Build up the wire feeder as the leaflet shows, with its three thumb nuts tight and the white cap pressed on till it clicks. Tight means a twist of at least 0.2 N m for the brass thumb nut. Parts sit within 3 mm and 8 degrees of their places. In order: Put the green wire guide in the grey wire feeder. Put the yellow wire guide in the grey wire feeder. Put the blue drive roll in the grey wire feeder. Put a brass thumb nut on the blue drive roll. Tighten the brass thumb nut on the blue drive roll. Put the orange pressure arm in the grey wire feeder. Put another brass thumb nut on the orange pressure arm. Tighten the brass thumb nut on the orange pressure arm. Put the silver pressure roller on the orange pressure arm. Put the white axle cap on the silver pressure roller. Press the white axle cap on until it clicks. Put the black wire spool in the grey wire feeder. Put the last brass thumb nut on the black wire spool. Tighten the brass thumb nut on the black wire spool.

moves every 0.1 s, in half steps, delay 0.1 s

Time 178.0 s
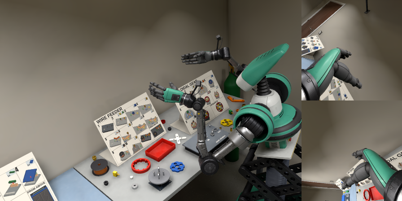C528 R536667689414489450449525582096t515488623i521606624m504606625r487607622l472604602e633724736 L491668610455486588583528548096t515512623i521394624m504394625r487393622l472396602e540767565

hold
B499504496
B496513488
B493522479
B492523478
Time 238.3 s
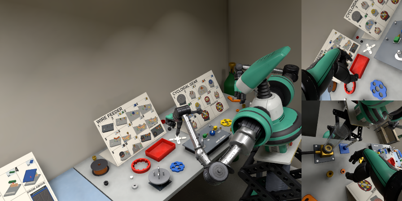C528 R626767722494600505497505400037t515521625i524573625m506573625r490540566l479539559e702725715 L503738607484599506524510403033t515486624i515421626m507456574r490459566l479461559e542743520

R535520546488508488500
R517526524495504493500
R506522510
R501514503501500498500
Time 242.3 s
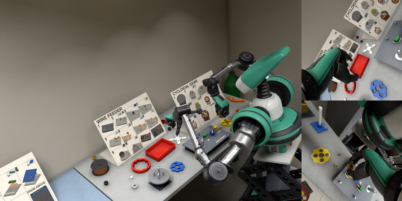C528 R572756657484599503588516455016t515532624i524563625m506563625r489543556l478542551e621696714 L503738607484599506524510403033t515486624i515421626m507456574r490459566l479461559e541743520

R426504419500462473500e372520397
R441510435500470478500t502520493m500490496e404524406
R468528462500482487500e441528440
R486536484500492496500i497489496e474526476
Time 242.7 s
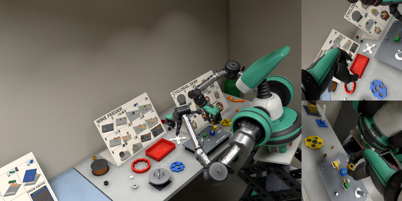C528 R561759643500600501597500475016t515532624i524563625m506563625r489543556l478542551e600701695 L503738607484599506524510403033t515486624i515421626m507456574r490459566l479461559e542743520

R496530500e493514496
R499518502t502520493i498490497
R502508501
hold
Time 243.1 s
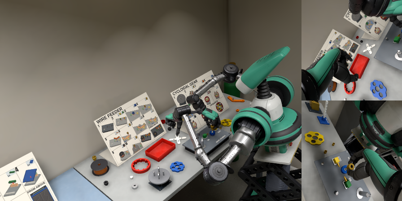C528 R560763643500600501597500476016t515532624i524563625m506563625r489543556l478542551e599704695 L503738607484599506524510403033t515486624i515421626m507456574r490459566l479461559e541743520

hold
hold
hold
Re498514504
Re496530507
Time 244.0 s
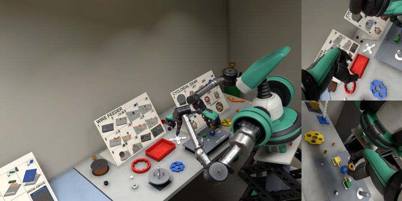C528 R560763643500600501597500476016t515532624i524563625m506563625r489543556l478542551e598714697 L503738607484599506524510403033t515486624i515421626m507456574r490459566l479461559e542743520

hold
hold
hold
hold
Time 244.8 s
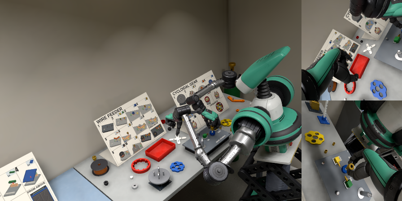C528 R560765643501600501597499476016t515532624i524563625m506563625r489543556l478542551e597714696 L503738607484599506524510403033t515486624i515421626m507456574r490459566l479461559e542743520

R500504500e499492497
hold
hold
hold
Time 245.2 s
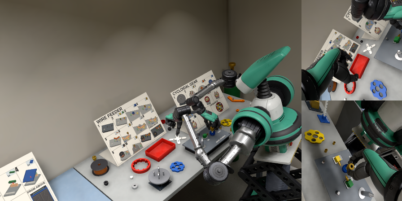C528 R560766643501600501597499476016t515532624i524563625m506563625r489543556l478542551e597713696 L503738607484599506524510403033t515486624i515421626m507456574r490459566l479461559e542743520

hold
R500504500
R500510500500508500500t502518494m500492497
R502506501500550500500t502516495i498491497m500493497
R504498500499594502500t501514495i498492497e549500564
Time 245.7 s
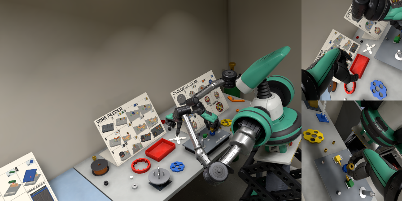C528 R560767643501600501593500463017t516532624i524563625m506564625r489543556l478542551e599714698 L503738607484599506524510403033t515486624i515421626m507456574r490459566l479461559e542743520

R503496499499618502500t500513496m500494498
R503496499499622502500i499493498m500495498e580488577
R503496499499622502500t501516495i499492498m500493498
R501496498499622502500t502518494i499491497m500492497e591466560
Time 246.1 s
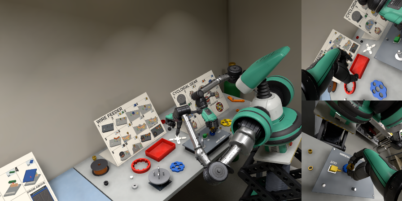C528 R560767643501600502532501405017t515531624i524563625m506564625r489543556l478542551e614712714 L503738607484599506524510403033t515486624i515421626m507456574r490459566l479461559e542743520

R501496498497620501500t502519494
R501496498497616501500t502517494e575430524
R501496498497598501500t502517495i498492498
R501496498499580502500t502516495m500493498
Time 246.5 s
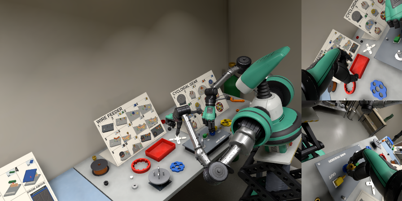C528 R560767643501600500454501411017t514531624i524562625m507563625r489543556l478542551e629699720 L503738607484599506524510403033t515486624i515421626m507456574r490459566l479461559e542743520

R499496497499572502500e522402464
R499496497500568500500t503515496i499493498
R501496498500566500500t503514496i499494498m499495498e504404437
R501498498500564500500t503512497i499495498m499496498e499448462
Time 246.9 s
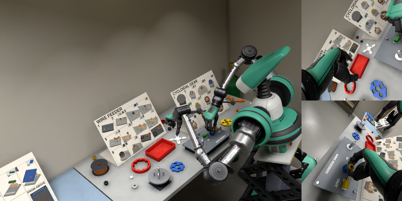C528 R560767643501600499417501444017t514531624i524562625m507564625r489543556l478542551e632680711 L503738607484599506524510403033t515486624i515421626m507456574r490459566l479461559e542743520

R501498498502562501500t503510497i499496498e488496492
R499498497502572501500t503509498i499496499e470536512
R498496499500596500500t503510497i499495499m500494498e445538498
R498496499500616500500t503514496i499492498m500492497
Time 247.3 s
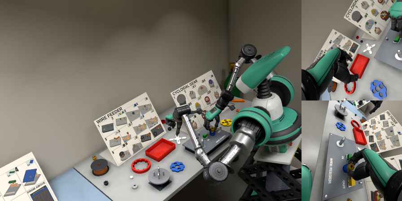C528 R560767643501600499400501495018t515531624i524563625m506564625r489543556l478542551e627683710 L503738607484599506524509403033t515486624i515421626m507456574r490459566l479461559e542743520

R496496498502622501500e414484422
R498496499503624499500m500494497
R498496499503624499500t502513496i498494498m500495498e421492403
R498496499503624499500t501507498i499497499m500497499
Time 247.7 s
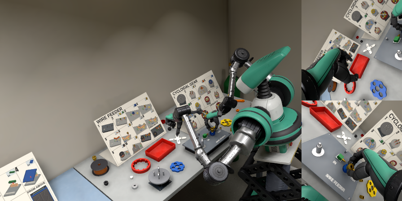C528 R560767642500600499433501574017t515531624i524562625m506563625r489543556l478542551e610681693 L503738607484599506524510403033t515486624i515421626m507456574r490459566l479461559e542743520

R498496499503624499500t500501500i500499500m500499500e427554449
R500496500501580498500t500499500i501501500m500501500e445580495
R502496501502492496500t501499500i500502500m500501500
R502496501501422498500t501498500i500502500m500501500
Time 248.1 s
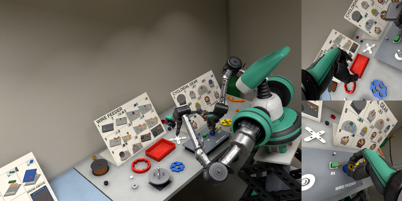C528 R559767642500600500474500597021t514528625i524564625m506565625r489543556l478542551e601690690 L503738607484599506524510403033t515486624i515421626m507456574r490459566l479461559e542743520

R504496500500394500500t501498500i500503500m500502500e546508569
R504498500500388500500t500497500i500503500m500503500
R502500501500388500500t500498500
R502502501500388500500i500502500r500499504l501498503e584516584
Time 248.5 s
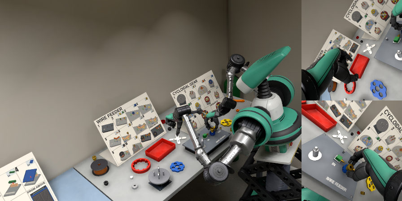C528 R560767642500600500414500551027t515526625i524567625m506568626r489543556l478542551e613692706 L503738607484599506524510403033t515486624i515421626m507456574r490459566l479461559e542743520

R503500499500388500500r500499503l500499503
R502498501500392500500r500498506l501498505
R501500503500400500500e567528549
R501500503498408499500l500500502
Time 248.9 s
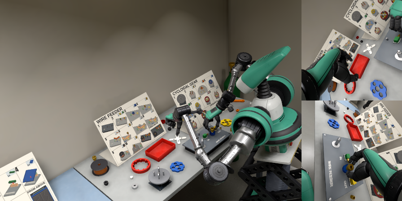C528 R561767642501600501403501476028t515525625i524568625m506568626r490540562l478539556e628697718 L503738607484599506524510403033t515486624i515421626m507456574r490459566l479461559e542743520

R499500502497412501500r500500502l500500502
R497498501497416501500r500500502l501499502
R497500501498416499500l501499503e494570517
R497500501499410497500r500500502e473598509
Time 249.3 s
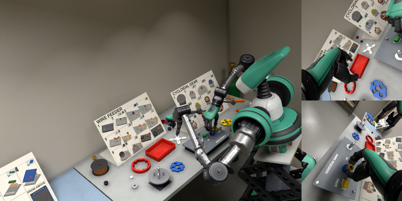C528 R560766642500600501435501424028t515525625i524568625m506568626r490540564l479539558e631706723 L503738607484599506524510403033t515486624i515421626m507456574r490459566l479461559e541743520

R500502500499404497500r500500502
R500502500498398499500
R500500500498392499500
R498500499499388497500
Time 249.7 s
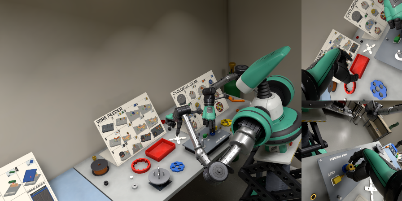C528 R560767643500600501502501400028t515525625i524568625m506568626r490540566l479539560e621721719 L503738607484599506524510403033t515486624i515421626m507456574r490459566l479461559e542743520

R499500497499388497500t500503500i500498500m500497500e416514441
R499500497501388498500t500506500i500495500m500495500
R500498500502392501500m500495500
R500498500501428498500t500504499i499498500m500498499e451494449
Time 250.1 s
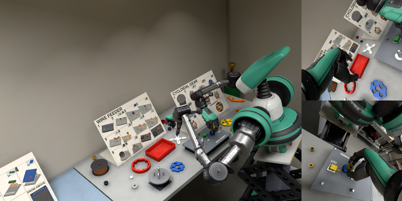C528 R560767643500600500573500432021t515529625i524565626m506564626r490540566l479539560e605724706 L503738607484599506524510403033t515486624i515421626m507456574r490459566l479461559e541743520

Rt501513496i499495498m500495497r500500498l500501498
R500500500503494499500t501519493i499492497m500492496r500500497l501500497
Rt501520493i499491497l501500497
R503498499t502524491i498489497m499489496r500500497l501501497
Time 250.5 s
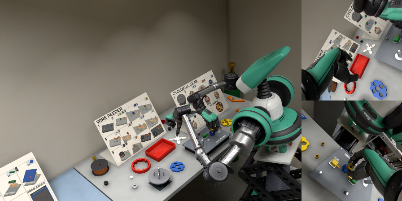C528 R560767643501600500581499442017t516532624i524564625m506563624r490540563l479539557e602723703 L503738607484599506524510403033t515486624i515421626m507456574r490459566l479461559e542743520

R503498499t502526490i498488496m499488495r500500497l501501497
R503498499500506500500t502527489i498487495m499488495
R503498499500546500500t502525490i498488496m500489496r500501497l500500498
R503500499502590501500t502523491i498490496m500490496l500500498e559502560
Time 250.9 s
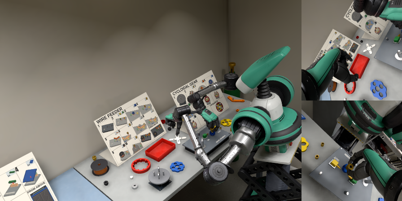C528 R560767643501600501573500432016t515531624i524563625m506562624r490540560l479540554e604723706 L503738607484599506524510403033t515486624i515421626m507456574r490459566l479461559e542743520

R503500499501616503500t502521493i499491498m500492497r500501497l500500498
R503500499499622502500t502519494i499492498l500501498e589486568
R503498499497624501500t502518494i499493498m500493497r500501498
R503500499499622502500t502516495i499494498m500494498e584460546
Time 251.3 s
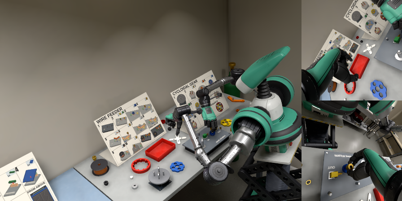C528 R560767643501600501497501400017t514531624i524563625m506562625r490541557l478541552e621720720 L503738607484599506524510403033t515486624i515421626m507456574r490459566l479461559e542743520

R501500498499610502500t502514496i499495499m500495499r500501499l500501499e565440527
R501498498497596501500t502513497r500501499
R501498498499588502500t502513496m500495498e529436501
R502500496499584502500t502512497i499496499e513434491
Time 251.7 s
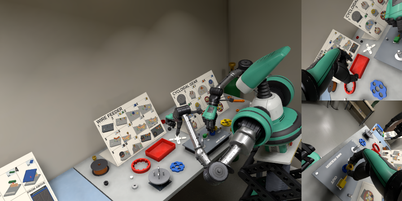C528 R560767643501600500431501427017t514531624i524563625m506563625r490543556l478542551e631708723 L503738607484599506524510403033t515486624i515421626m507456574r490459566l479461559e542743520

R502500496500582500500t502510498i499497499m500497499
R501500498500584500500t503508498i500498499e478454476
R499500497502594501500m500497499
R499500497502602501500t503506498
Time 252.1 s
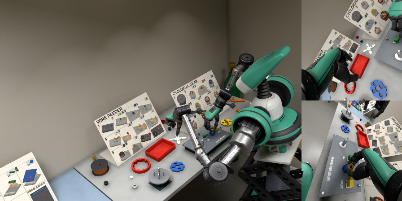C528 R560767643501600499402501481018t514531624i524563625m506564625r490543556l478542551e628698719 L503738607484599506524510403033t515486624i515421626m507456574r490459566l479461559e542743520

R499500497502612501500t503507498i499497499m500496499l500500501e416470436
R499500497502618501500t503511497i499496499m500494498
R499498497503622499500t504516495i499493498m500492497e405478407
R498498499503622499500t503515495i499493498
